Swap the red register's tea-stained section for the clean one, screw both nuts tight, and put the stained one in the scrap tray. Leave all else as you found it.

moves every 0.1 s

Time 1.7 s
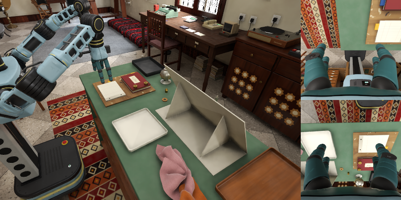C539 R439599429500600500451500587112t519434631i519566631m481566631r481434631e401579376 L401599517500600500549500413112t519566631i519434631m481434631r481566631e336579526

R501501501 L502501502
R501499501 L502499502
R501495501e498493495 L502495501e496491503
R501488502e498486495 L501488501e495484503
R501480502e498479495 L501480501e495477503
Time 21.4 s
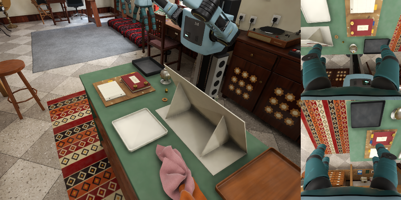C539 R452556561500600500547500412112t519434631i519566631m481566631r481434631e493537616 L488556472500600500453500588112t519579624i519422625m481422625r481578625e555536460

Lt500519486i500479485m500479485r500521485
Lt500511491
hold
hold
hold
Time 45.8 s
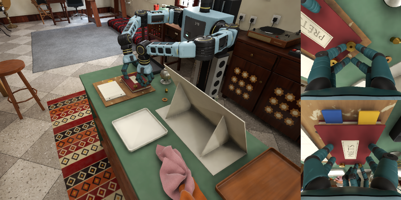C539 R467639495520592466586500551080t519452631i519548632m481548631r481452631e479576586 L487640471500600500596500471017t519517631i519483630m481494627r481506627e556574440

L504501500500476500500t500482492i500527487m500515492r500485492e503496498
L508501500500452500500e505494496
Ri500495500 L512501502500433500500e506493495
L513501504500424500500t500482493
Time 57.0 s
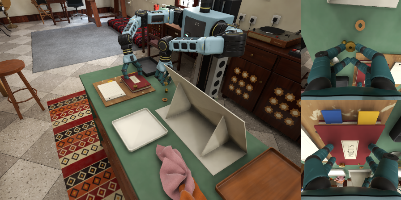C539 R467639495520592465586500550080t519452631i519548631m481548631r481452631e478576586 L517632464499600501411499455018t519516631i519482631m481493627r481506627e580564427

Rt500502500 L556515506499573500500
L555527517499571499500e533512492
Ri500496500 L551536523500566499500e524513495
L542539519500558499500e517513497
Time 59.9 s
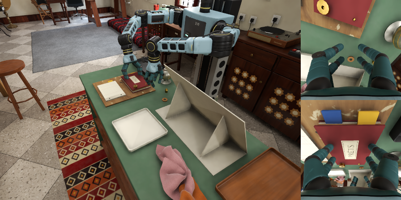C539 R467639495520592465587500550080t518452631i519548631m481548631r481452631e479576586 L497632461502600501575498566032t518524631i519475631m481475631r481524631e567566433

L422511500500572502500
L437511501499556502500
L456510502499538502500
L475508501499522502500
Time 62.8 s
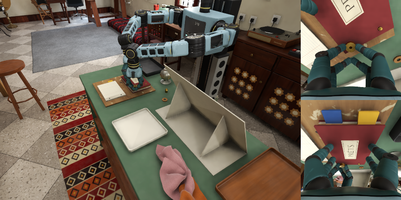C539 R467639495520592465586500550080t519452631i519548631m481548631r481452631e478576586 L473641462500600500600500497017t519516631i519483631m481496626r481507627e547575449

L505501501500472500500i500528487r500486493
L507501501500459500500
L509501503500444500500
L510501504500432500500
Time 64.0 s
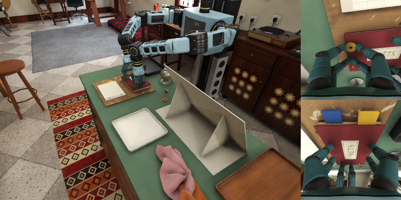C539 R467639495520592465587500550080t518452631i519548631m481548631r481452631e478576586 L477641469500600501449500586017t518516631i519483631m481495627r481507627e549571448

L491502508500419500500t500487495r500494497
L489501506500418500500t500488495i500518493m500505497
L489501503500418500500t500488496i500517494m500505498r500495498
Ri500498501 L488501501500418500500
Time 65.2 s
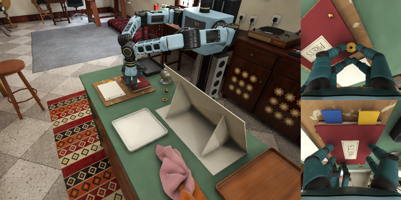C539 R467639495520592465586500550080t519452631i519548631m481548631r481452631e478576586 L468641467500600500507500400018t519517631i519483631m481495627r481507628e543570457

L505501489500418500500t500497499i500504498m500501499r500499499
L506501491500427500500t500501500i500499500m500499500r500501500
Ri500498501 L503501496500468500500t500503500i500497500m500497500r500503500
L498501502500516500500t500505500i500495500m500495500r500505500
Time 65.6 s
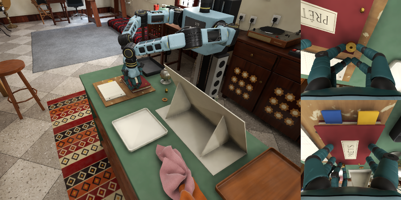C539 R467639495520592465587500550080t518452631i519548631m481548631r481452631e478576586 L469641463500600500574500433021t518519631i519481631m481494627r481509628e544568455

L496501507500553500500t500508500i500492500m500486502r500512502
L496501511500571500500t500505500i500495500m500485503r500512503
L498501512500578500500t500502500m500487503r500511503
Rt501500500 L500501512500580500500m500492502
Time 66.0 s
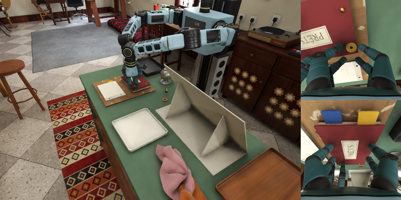C539 R467639495520592465587500550080t518452631i519548631m481548631r481452631e478576586 L468641467500600500518500402034t518525631i519475631m481480630r481520630e543570457

L502502512500581500500r500504501e500501501
L504501511500581500500e501499499
L507501510500581500500e504496496
L510500508500581500500m500499500r500501500e505498492
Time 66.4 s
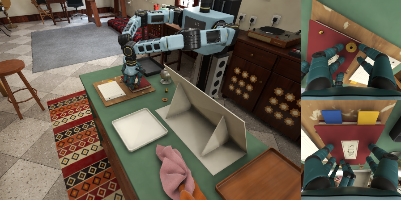C539 R467639495520592465586500550080t519452631i519548631m481548631r481452631e479576586 L469641470500600500435500424033t518525631i519475631m481476631r481524631e543570456

Rt501501500 L512500506500581500500
Ri500499501 L513501504500581500500
L513501501500580500500
L513501498500580500500
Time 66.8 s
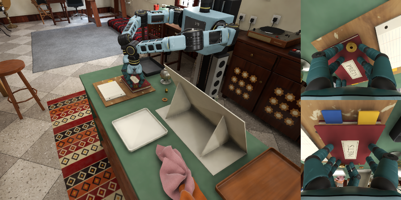C539 R467639495520592465586500550080t519452631i519548631m481548631r481452631e479576586 L473641472500600500400500503033t518525631i519475631m481476631r481524631e546570452

Rt501500500 L512501495500581500500
L511501492500581500500
Ri500498500 L509501491500581500500
L507500490500581500500
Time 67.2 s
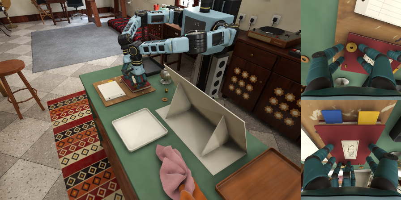C539 R467639495520592465586500551080t519452631i519548631m481548631r481452631e479576586 L477641469500600500439500579033t518525631i519475631m481476631r481524631e549571448

L504500488500581500500
L501501488500581500500e502502497
L498502488500581500500e499502500
L495502489500581500500
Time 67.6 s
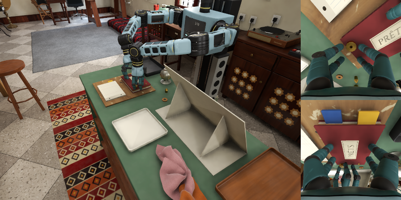C539 R467639495520592465586500550080t519452631i519548631m481548631r481452631e479576586 L478641465500600500524500597033t518525631i519475631m481476631r481524631e550572446

L493502490500581500500
L491502492500581500500t500495500i500505500m500504500r500495500
L490502493500581500500
L489502495499577500500t500495500i500505500m500504500
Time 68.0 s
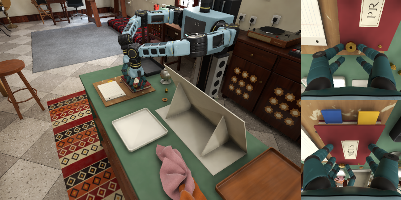C539 R467639495520592465586500550080t519452631i519548631m481548631r481452631e479576586 L475641462500600500590500543027t518521631i519478631m481478631r481521631e549574448

L491502497499556500500t500495500i500505500m500504500r500495500
L495502499499532500500t500495500i500505500m500504500r500495500
Rt500500501i500499501 Lm500504500
Lt500498499i500502499m500501500r500499500
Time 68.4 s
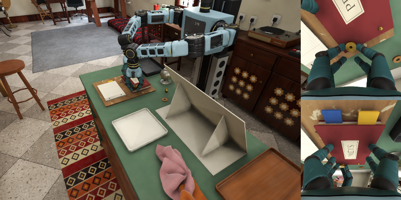C539 R467639495520592465586500550080t519452631i519548631m481548631r481452631e479576586 L472641462500600500600500496020t518518632i519482632m481482631r481516631e547575450

L500501500t500492497i500512496m500510497r500490497
Lt500486494i500522490m500519492r500481491
L501501500500496500500t500482492i500528486m500524488r500476487
L504501501500475500500i500526487m500517491r500483490
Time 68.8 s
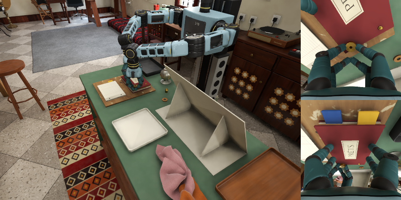C539 R467639495520592465587500550080t518452631i519548631m481548631r481452631e478576586 L472641462500600499600500495017t518517631i519483631m481494627r481505627e547575450

L508500502500451500500t500482493i500526488m500513494r500488494
L511500503500433500500t500483493m500512494
Rt500500499 L511500505501424501500i500525488e506491492
L510501508501421501500t500484494i500525489m500511495r500489495
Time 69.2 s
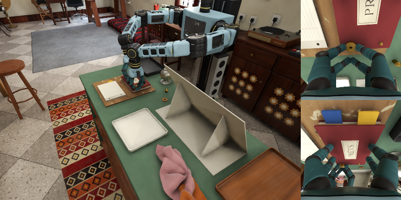C539 R467639495520592465587500550080t518452631i519548631m481548631r481452631e478576586 L475641462500600499584500554017t518516631i519483631m481494627r481505627e549574447

L508501510500420500500i500524489m500510495r500490495
L506501512500419500500i500523490
L503500513500419500500t501485494i500522490m500509495r500491495
Rt501500501 L500500513500418500500t501486495i500521491m500508496r500492496
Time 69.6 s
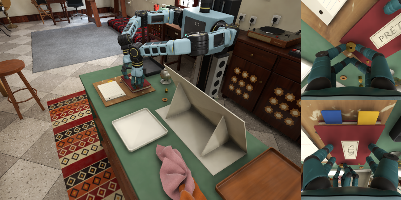C539 R467639495520592466587500550080t518452630i519548631m481548631r481452631e479576586 L478641466500600500512500599017t518516631i519483631m481494627r481505627e550571446

L498500513501419500500m500507496r500493496
L495500512501419500500t500487495i500520492m500507497r500493497
L494500511500419500500r500494497
L491500508500419500500i500519492m500506497e490495513
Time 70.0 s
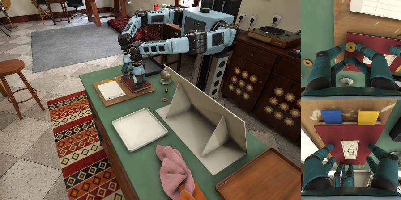C539 R467639495520592465586500550080t519452631i519548631m481548631r481452631e479576586 L477641470500600500430500572017t519517631i519483631m481493627r481505627e548571449

L490501506500419500500
L488501502500419500500
L488500500500418500500
L488501497500418500500
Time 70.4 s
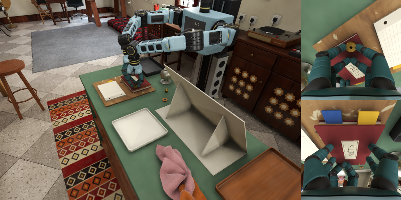C539 R467639495520592465586500550080t519452631i519548631m481548631r481452631e478576586 L473641472500600501400500491017t518517631i519483631m481493627r481505627e545570453

L488501495500419500500
L490502493499419500500
L493502491500419500500
L496501489500419500500
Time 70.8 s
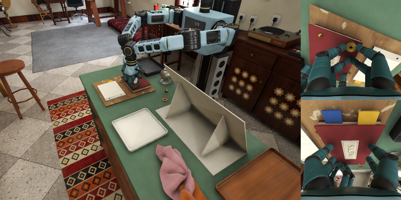C539 R467639495520592465586500550080t519452631i519548631m481548631r481452631e478576586 L469641470500600500444500417017t518517631i519483631m481493627r481505627e543571456

L498500488500419500500
L501500488500419500500
L503500488500419500500t500490497i500515495m500505498r500495498e501493499
L506501489500419500500t500497499i500505498m500502499r500498499e502491497
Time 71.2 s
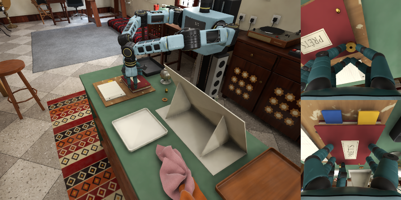C539 R467639495520592465586500550080t519452631i519548631m481548631r481452631e478576586 L468641466499600500529500404017t518517631i519483631m481493627r481505627e543570456

L507501492500427500500t500501500i500499500m500499500r500501500
L503501497500468500500t500503500i500497500m500497500r500503500
L499501502500516500500t500505500i500495500m500495500r500505500
L496501507500553499500t500507500i500492500m500488502r500513502
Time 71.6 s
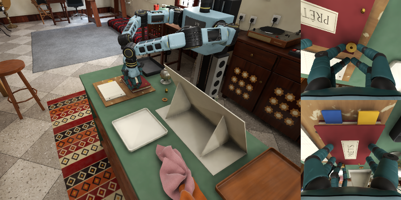C539 R467639495520592465586500550080t519452631i519548631m481548631r481452631e479576586 L469641464499600500569500428024t518521631i519481631m481491628r481508627e544568456

L496501510500571499500t501506500i500495500m500487503r500514503
L497501512500578500500t501502500m500489503r500513503
L499501512500580500500m500493502
L502502513500581500500t500499500m500496501r500505501
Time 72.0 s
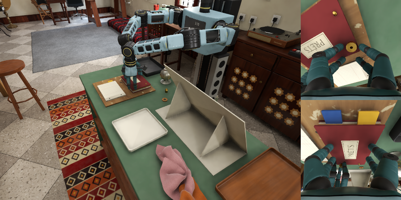C539 R467639495520592465586500550080t519452631i519548631m481548631r481452631e479576586 L468641467500600500496500400033t519525631i519476631m481478631r481522630e542570457

L505501512500581500500
L508501510500580500500m500498500
L510500508500580500500
L511501506500581500500
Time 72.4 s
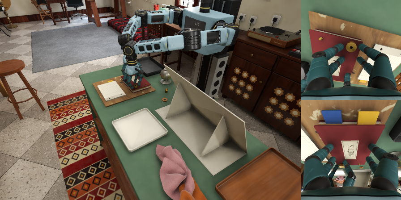C539 R467639495520592465586500550080t519452631i519548631m481548631r481452631e479576586 L470641471500600500420500440033t519525631i519476631m481476631r481524631e543570455

L512501504500581500500
L513501500500581500500e509496488
L513501497500581500500
L512501495501581500500
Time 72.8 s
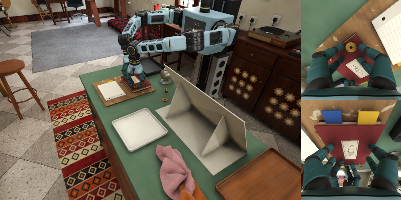C539 R467639495520592465586500550080t519452631i519548631m481548631r481452631e479576586 L474641472500600500403500525033t519525631i519476631m481475631r481524631e546570451

L511501494500581500500
L510501492500581500500
Ri500499500 L508501489500581500500
Rt501501500i500499500 L504502487500580499500
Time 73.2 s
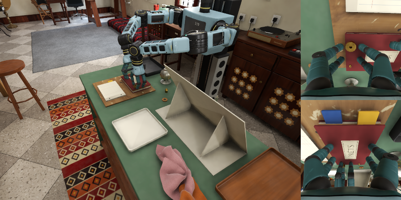C539 R467639495520592465586500550080t519452631i519548631m481548631r481452631e479576586 L478641469500600500458500591033t519525631i519476631m481475631r481524631e549571447

Ri500499500 L501502487500580499500
Ri500499500 L498501488500581500500
Ri500500501 L495501488500581500500
L493501490500581500500
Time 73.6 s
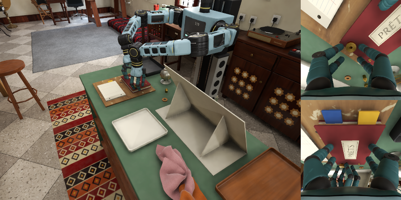C539 R467639495520592465586500550080t519452631i519548631m481548631r481452631e478576586 L477641465500600500544500590033t519525631i519476631m481475631r481524631e550573446

L491502491500581500500t500495500i500505500m500505500r500496500
L490502494500581500500m500510500e493503509
L490501496500577500500t500495500i500505500m500504500r500496500
Rt500500501i500499500 L493501499500556500500t500495500i500505500m500505500r500496500
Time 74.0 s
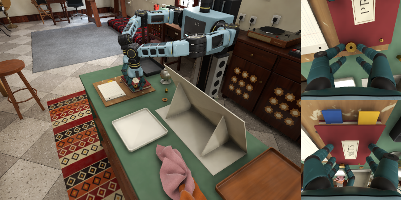C539 R467639495520592465586500550080t519452631i519548631m481548631r481452631e478576586 L474641462500600500597500523024t519520631i519480631m481482631r481521631e548574448

L496501499500532500500t500495500i500505500m500503500r500496500
Li500501500r500496500
Lt500498499i500502499m500501500r500499500
Lt500492497i500513495m500510496r500491497
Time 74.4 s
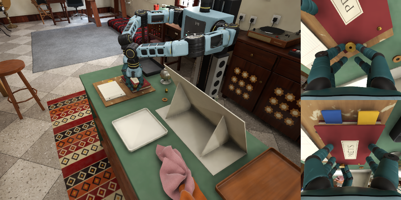C539 R467639495520592465587501550080t518452631i519548631m481548631r481452631e478576586 L473641462500600500600500495021t519517632i519480632m481484631r481517631e547575450

Lt500486494i500523490m500519491r500482492
L501501500500496501500t500482492i500529486m500524487r500476488
Ri500500501 L504501501500476500500m500518491r500482491
L507500502500452500500i500527487
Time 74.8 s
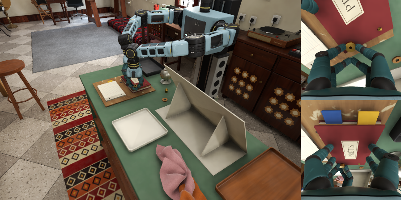C539 R467639495519592465587501550080t518452631i519548631m481548631r481452631e478576586 L473641462500600500600500502017t519516630i519483631m481495626r481506627e548575449

Rt501501500 L509500504500433500500i500527488m500512494r500487494
L509500506500424500500i500526488r500488494
Ri500499501 L508500508500420500500
L507500510500419500500t500484494i500524489m500510495r500489495e503491498
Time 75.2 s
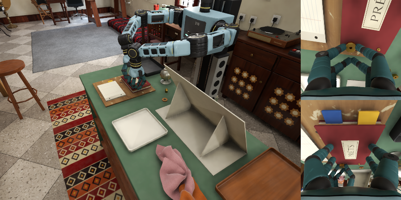C539 R467639495520592465586500550080t519452631i519548631m481548631r481452631e479576586 L476641463500600500571500571017t519516630i519483631m481496626r481507627e550573447

L505500511500419500500
L503500512500419500500t500485494r500490495
L500500512500419500500i500523490m500509495
L497501512500419500500t500486495i500522491m500508496r500492496
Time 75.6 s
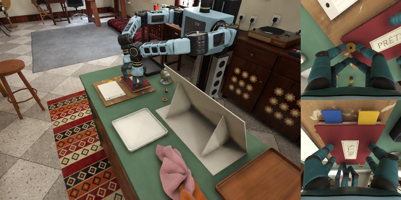C539 R467639495520592465586500550080t519452631i519548631m481548631r481452631e479576586 L478641467500600500490500599017t518516631i519483631m481495627r481507627e549571447

L494501511500419500500i500521491
L493501510500419500500m500507497
L491500508500419500500t500487495i500520492r500493497
Rt500500499 L491500506500419500500m500506497
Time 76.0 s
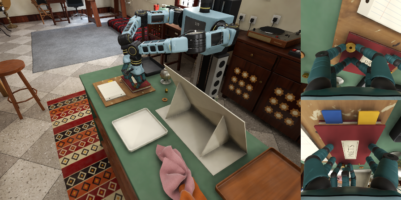C539 R467639495520592465586500550080t519452631i519548631m481548631r481452631e479576586 L476641471500600500416500555017t518516631i519483631m481495627r481507627e547571450

L490500503500419500500i500519492r500494497e491495513
L490500501500419500500t501488496i500519493m500505498
L490500498500419500500i500518493r500495498
Rt500500501 L491500495499418500500
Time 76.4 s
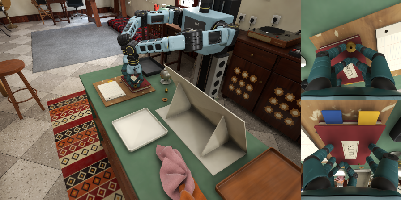C539 R467639495521592466586499550080t518452630i519549631m481548631r481452631e479576586 L472641472500600501405500470017t519517631i519483631m481495627r481507627e544570454

L492500493499418500500i500517494m500505498
L494500491499419500500t500488496i500515494m500504498r500496498
Rt501499501i500498500 L496500489500419500500t500489496i500514495m500503499r500497499
L498500487500419500500t500490496i500513495m500502499r500498499
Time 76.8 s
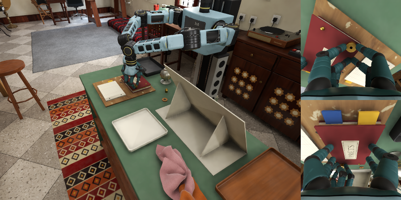C539 R467639495520592465587500550080t518452631i519548631m481548631r481452631e478576586 L469640469500600500464500407018t519517631i519483631m481495627r481507628e543570456

L501500486500419500500t500490497i500512496m500501500r500499500
L503500486500419500500t500493498i500509497
L506500488500419500500t500498500i500504499m500501500r500499500
L508499490500427500500t500502500i500500499m500499500r500501500
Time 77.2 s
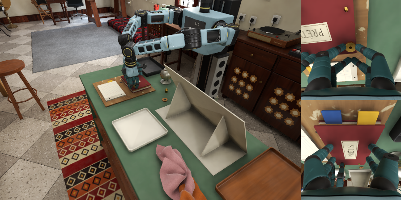C539 R467639495520592465586500550080t518452631i519548631m481548631r481452631e478576586 L469640464500600500550500413019t518517631i519482632m481494628r481508628e544569456

Rt501500500i500499501 L504500496500468500500t500504500i500498500m500497500r500503500
L498501502500516500500t500506500i500496500m500495500r500505500
L495502507500553500500t500508500i500494500m500487502r500512502
L494502511500571500500t500505500i500494499m500486503r500512502
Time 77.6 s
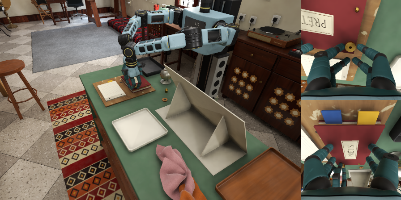C539 R467639495520592465586500550080t519452631i519548631m481548631r481452631e479576586 L469640464500600500557500418029t518523631i519478632m481489628r481513629e544569455

L496502512500578500500i500497499m500487502r500511502e495503508
Rt501500500 L499502512500580500500i500500499
L502502512500581500500t500499500i500501500m500495501r500504501
L506502512500581500500
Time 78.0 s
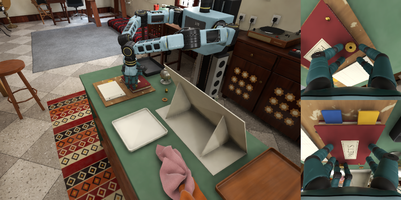C539 R467639495520592465586500550080t519452631i519548631m481548631r481452631e479576586 L468640468500600500474500403034t518525631i519475631m481477630r481523631e543570457

L508501511500581500500
L511501509500581500500
L512501507500581500500
L513501504500581500500
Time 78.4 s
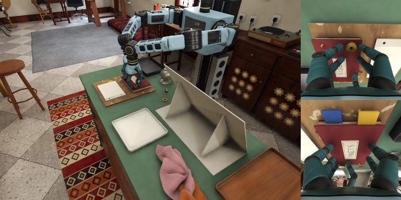C539 R467639495520592465586500551080t519452631i519548631m481548631r481452631e479576586 L472640471500600500409500459033t518524631i519475631m481476631r481524631e544570454

L513501501500581500500
L512501498500581500500
Rt500501501 L511502495500581500500
L510502492500580500500
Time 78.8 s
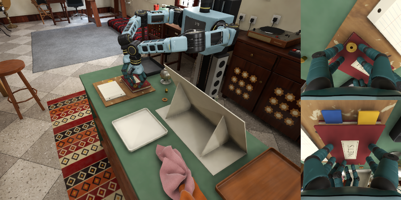C539 R467639495520592465586500551080t519452631i519548631m481548631r481452631e479576586 L476640471500600500411500546033t518524631i519475631m481476631r481524631e547570450

L508502490500580500500e507500491
L506501490500581500500
L504500488500581500500
L501500488500581500500
